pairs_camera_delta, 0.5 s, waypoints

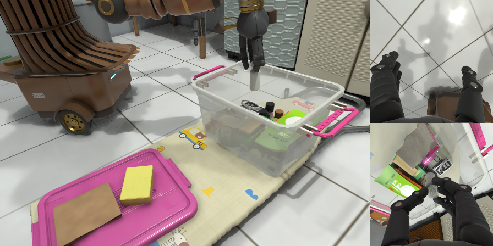R 198 -167 644, 24 78 58, 1 -60 80, 18, tips 0 -15 144, 23 10 144, 0 20 147, -23 10 144. L 62 -407 1083, 9 82 57, -15 58 -80, 126, tips 0 76 145, 23 -74 147, 0 -74 147, -23 -74 147. Camera 539, -9 -82 -57

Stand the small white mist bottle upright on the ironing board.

R: position x=-56 y=-6 z=-89 rotation rx=+0.8 ry=-0.2 rz=+0.2 grip=-15 thumb thumb_x=+0 thumb_y=+7 thumb_z=-3 index index_x=+0 index_y=-1 index_z=+0 middle middle_x=+0 middle_y=-14 middle_z=-4 ring ring_x=+0 ring_y=-1 ring_z=+0 | L: position x=+0 y=+0 z=+0
